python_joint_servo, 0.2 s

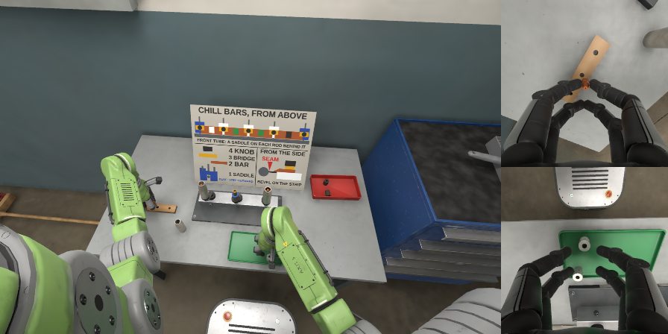R joints -31 -31 47 75 144 110 85, 337 -43 816, 0 0 -100, 0 100 0, 35, tips 18 -26 146, 18 26 146, -18 26 147, -18 -26 147. L joints 32 3 36 49 146 108 143, 464 435 828, 0 0 -100, -87 -49 0, 9, tips 19 14 146, 18 -11 147, -18 -6 145, -18 6 145. Torso joints 810. Base. Head 5 55. Camera 104 8 1646, 57 5 -82, 9 -100 0
right.servo_j([-0.539, -0.548, 0.820, 1.310, 2.520, 1.924, 1.488])
right.gripper.move(0.035)
right.move_thumb(0.018, -0.026, 0.146)
right.move_index(0.018, 0.026, 0.146)
right.move_middle(-0.018, 0.026, 0.147)
right.move_ring(-0.018, -0.026, 0.147)
left.servo_j([0.554, 0.058, 0.630, 0.864, 2.544, 1.877, 2.501])
left.gripper.move(0.009)
left.move_thumb(0.019, 0.014, 0.146)
left.move_index(0.018, -0.011, 0.147)
left.move_middle(-0.018, -0.006, 0.145)
left.move_ring(-0.018, 0.006, 0.145)
torso.move(0.810)
base.move(0.000, 0.000, 0.000)
head.move(0.086, 0.959)

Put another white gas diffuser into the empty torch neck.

right.servo_j([-0.538, -0.543, 0.810, 1.306, 2.526, 1.911, 1.494])
right.move_middle(-0.018, 0.025, 0.146)
left.gripper.move(0.000)
left.move_thumb(0.019, 0.004, 0.142)
left.move_index(0.019, 0.002, 0.141)
left.move_middle(-0.018, 0.006, 0.140)
left.move_ring(-0.018, -0.006, 0.140)
head.move(0.087, 0.959)
